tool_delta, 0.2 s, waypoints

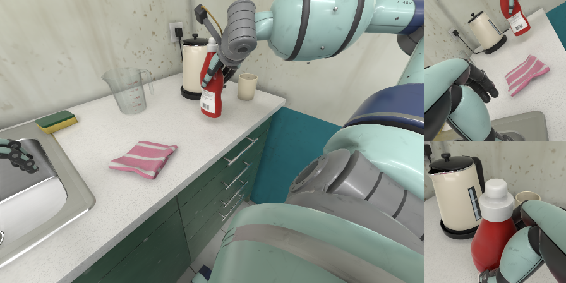R -4 189 513, -50 81 29, 49 -1 87, 44, tips 15 17 124, 21 76 126, 4 75 125, -13 71 121. L -321 228 156, 10 96 25, -34 27 -90, 61, tips 15 -9 124, 21 -85 125, 4 -85 125, -12 -85 122. Camera 348, 1 64 77, 100 -1 0

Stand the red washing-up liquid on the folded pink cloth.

R512470506511501486485t503535489i499477494m501486496r500496499 L500500500500500500499t500500500i501500500m500500500r500501500
